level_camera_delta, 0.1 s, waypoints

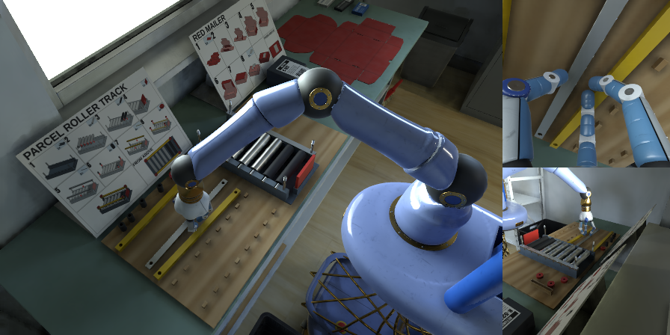R -158 863 479, -7 99 7, 82 10 -56, 23, tips 0 -34 146, 11 6 147, -10 8 147. Base. Camera 900, 0 79 61, 100 0 0

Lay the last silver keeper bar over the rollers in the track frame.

R492499504494500491499i500500500m500498499 B500500500
